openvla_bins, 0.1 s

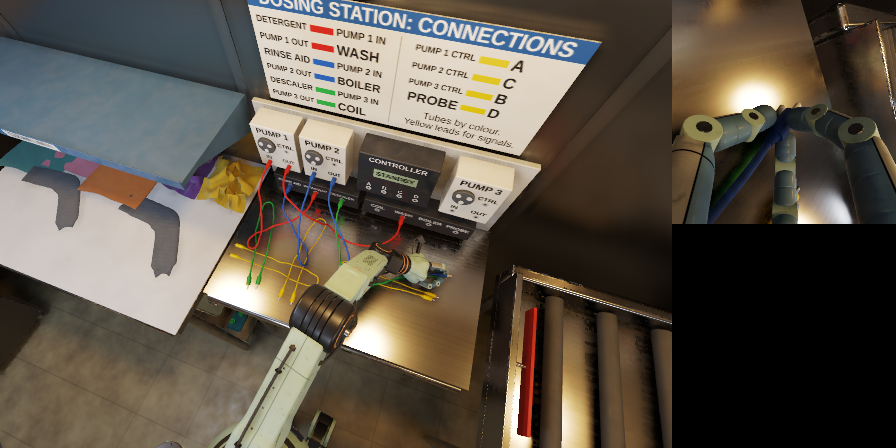R 339 161 1023, 87 25 43, 24 56 -79, 13, tips 0 -16 146, 10 5 145, -14 9 147. Base. Camera 1909, -2 -48 -88

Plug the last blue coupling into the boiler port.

127 128 128 128 132 126 18 128 128 128 128 128 128 129 128 128 128 128 128
